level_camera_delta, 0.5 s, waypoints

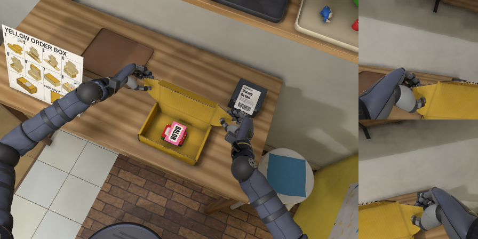R 226 832 379, -42 63 65, 75 -17 64, 19, tips 15 30 125, 21 65 125, 4 63 126, -13 64 122, -27 69 109. L -44 834 507, 78 62 2, -10 16 -98, 24, tips 15 -27 124, 21 -65 125, 4 -65 125, -13 -65 122, -27 -69 109. Base. Camera 1812, 7 91 40, 100 -8 0

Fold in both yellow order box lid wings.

R500500500500500500481t500510500i500489500m500488500r500489500l500489500 L500500500500500500482t500491500i500511500m500510500r500510500l500510500 B500500500
